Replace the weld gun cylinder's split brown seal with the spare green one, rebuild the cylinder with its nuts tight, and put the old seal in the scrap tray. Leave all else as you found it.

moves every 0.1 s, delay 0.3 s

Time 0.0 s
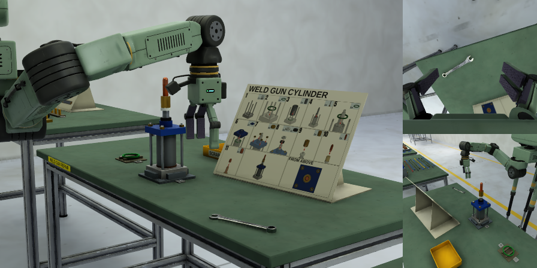C510 R502561564500600500469500595120e436518504

hold
R504502498500514500500
R511506494500537500460
R515508492500552500460
R515508491500557500460
R514507492500558500460e503497503
R514507493500558500460e504499503
R513507493500557499460e505503502
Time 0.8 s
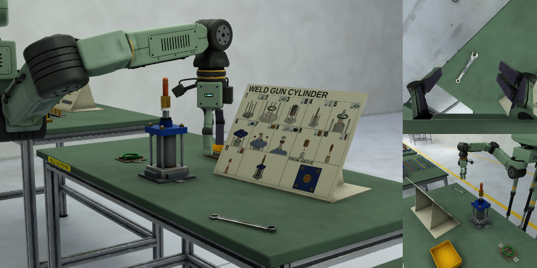C510 R506563561500600500524500597107e436515506

R513506492499559499466e505504501
R513506492500558500500
R514507493500557500500e507505502
R514507493500559499500e506504502
R513507493500558499500
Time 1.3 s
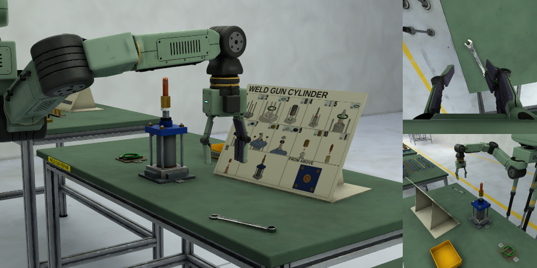C510 R514567557500600500596500527062e439515507

R513506492500558500500e506502503
R513506493500557500500e507506502
R514508493500558500500e506500504
R513507492499558499500e506500504
R513507493499558499500e507507502
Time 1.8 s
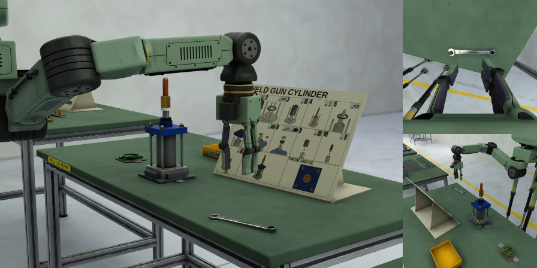C510 R521570553499600500570501429051e442516509

R513508492500558500500
R513513493500555500500
R511518494500548499500
R507516496500533499500
R503508498500515500500
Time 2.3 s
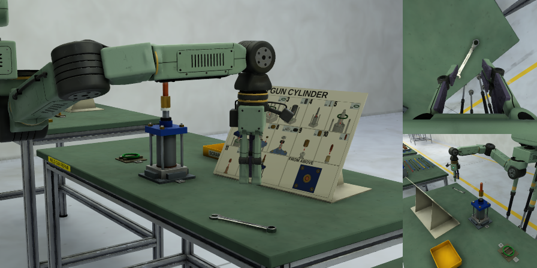C510 R528575549499600500472500404051e446518511

hold
R500500500
hold
hold
hold
hold
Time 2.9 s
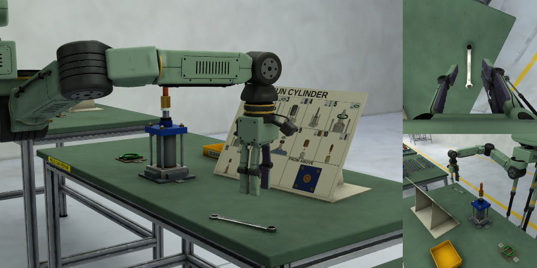C510 R530580548500600500438500422051e447518512

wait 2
R500515501500501500477
R500531502
R499537503500500500500
R499534502
R499526501
R500518500500500499500
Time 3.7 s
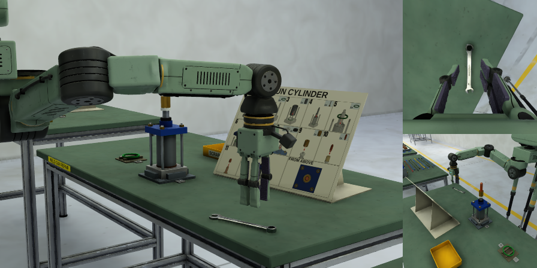C510 R530588548499600500438500422042e448520511

R500513500
R500511500
R500508500
hold
hold
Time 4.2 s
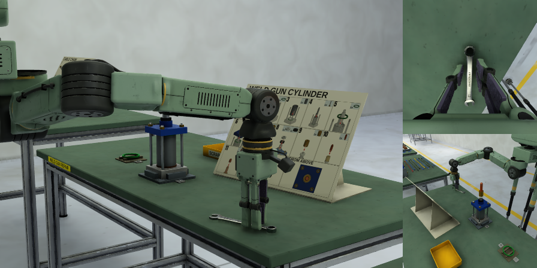C510 R530599549500600500438500422028e449526510

R500501500500500500494
R500500500500500500490
R500500500500500500473
hold
hold
hold
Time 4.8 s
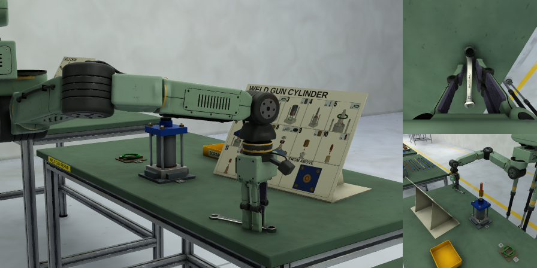C510 R530600549500600500438500422021e449527510

hold
hold
hold
R500485500
R500469500
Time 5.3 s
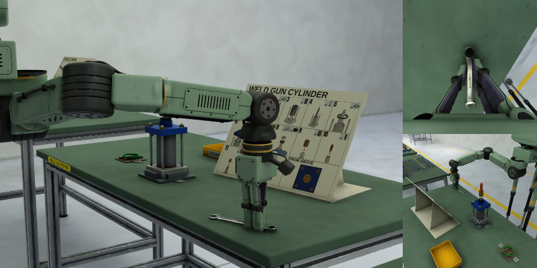C510 R530600549500600500438500422013e449527510

R500458500
R500459500
R501472500
hold
R500500500
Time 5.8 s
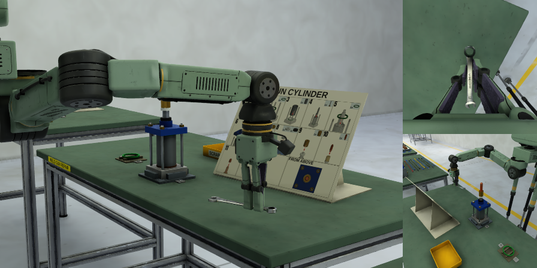C510 R530587549501600500438500422012e448522511

hold
B500500501
B501498510
B502495525
B503492542
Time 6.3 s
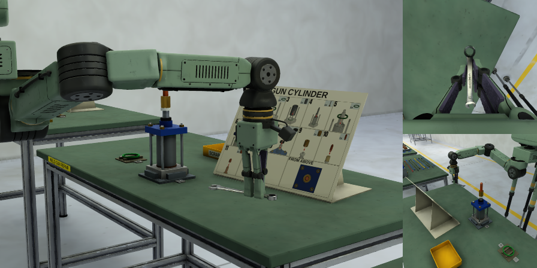C510 R530583549500600500438500422012e447518512

B503491554
B504489563
B504489562
B504490556
B503493544
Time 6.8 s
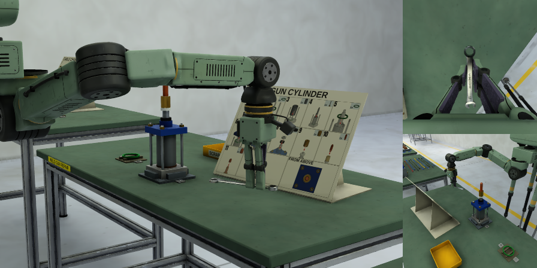C510 R532583571500600500449500414012e454518521

B502495528
hold
hold
hold
hold
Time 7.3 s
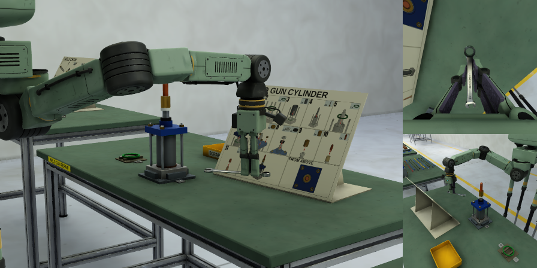C510 R531583599500600499463500407012e463518539

hold
R492492508500496500500
R483485517500491500500e499499499
R475479524500488500500e501502500
R472478528500486501500e501499502
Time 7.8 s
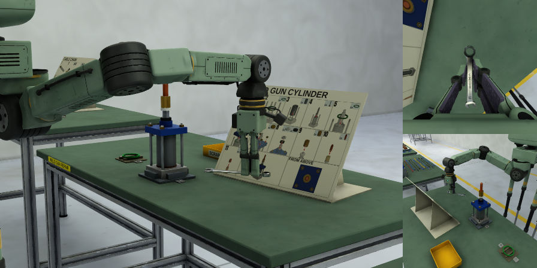C510 R531583598500600500463500407012e463518539

R470477530500484501500
R469476531500484501500
R468476531500484501500
R469477531500484501500
R470477531500484501500
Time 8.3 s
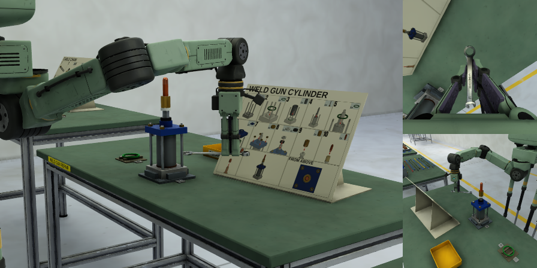C510 R518572612501600500487500401012e463516539

R470477530500484501500
R470477530500485500500e508499515
R473480527501488500500e512508515
R484488516501493501500
R493496506500497501500
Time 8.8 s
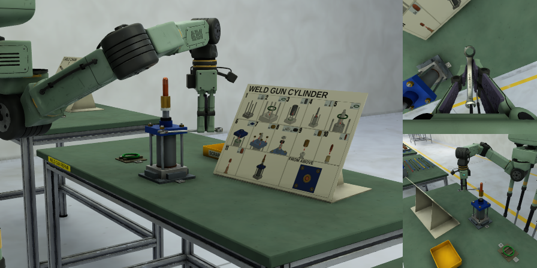C510 R501559628500600499516499401012e464510546

hold
hold
hold
hold
hold
hold
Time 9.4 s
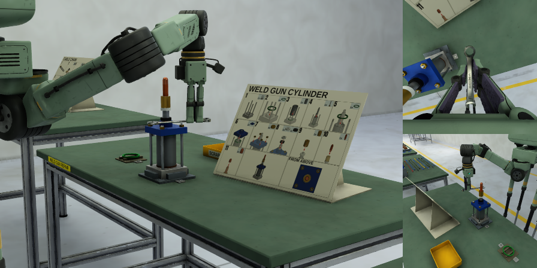C510 R495555634500600500525500403012e467512550

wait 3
R506498501501506500500
R513498503502515500500
R525505506503529500500
R534512509504541499500e508508508
R538513511505548499500e511514509
R533511512506547500500e508509509
R520509511505537500500e503502506
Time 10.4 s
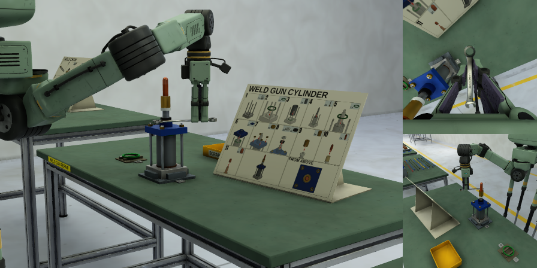C510 R501555635500600502503502400012e467511552

R506507509504524500500
R499505506502511500500
R499502502
hold
hold
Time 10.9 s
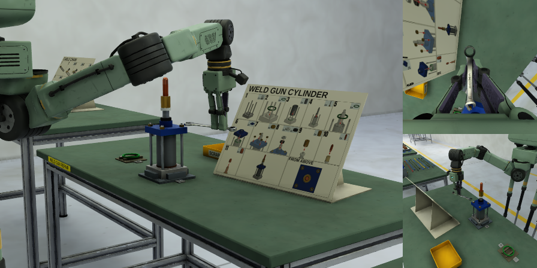C510 R514561641504600509438510422012e471514556

hold
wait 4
R493499500505501497500
R488499501510502495500
R490500500508502496500
R496502500
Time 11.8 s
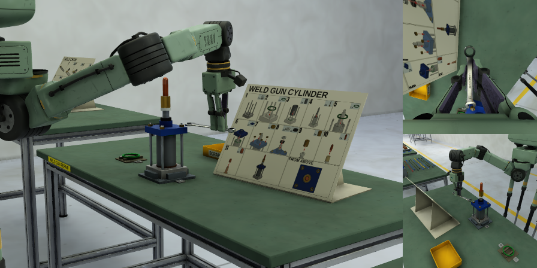C510 R514562641504599509436510424012e471514556

R499503501501500501500
R500502500
R501500501
R502500503499500500500
R502499503494500503500e509502516
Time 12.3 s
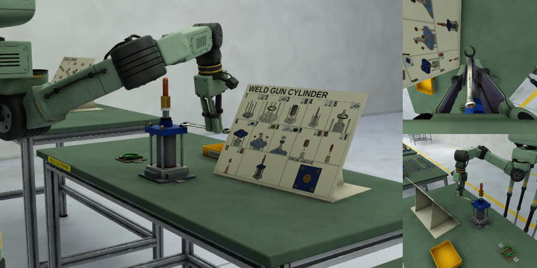C510 R510562642509598519435520427012e468516549

R501498502489500505500e514503527
R500499502487501506500
R499499502489501505500
R498499501494501503500
R496500501
